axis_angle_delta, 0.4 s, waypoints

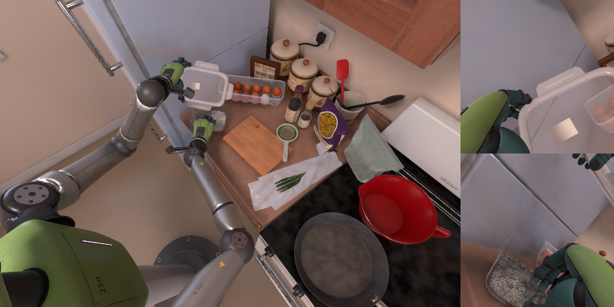R 588 292 46, 42 37 -83, 62 55 56, 18, tips 15 30 125, 21 63 125, 4 63 125, -12 62 122, -28 64 109. L 601 363 247, 32 25 -91, -72 -57 -41, 96, tips 14 17 120, 21 -113 120, 4 -110 122, -12 -107 121, -28 -105 102. Camera 368 -218 830, 25 38 -89, 75 -66 -8

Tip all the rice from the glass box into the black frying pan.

right position: 0.0 0.0 0.0; gripper: 0.3; thumb: 0.0 0.8 0.0; index: 0.0 -0.8 0.0; middle: 0.0 -0.8 0.0; ring: 0.0 -0.8 0.0; little: 0.0 0.0 0.0
left position: 0.0 0.0 0.0; gripper: 9.6; thumb: 0.0 -0.6 0.1; index: -0.1 1.2 0.4; middle: 0.0 0.2 0.1; ring: 0.0 0.0 0.0; little: 0.0 0.0 0.0
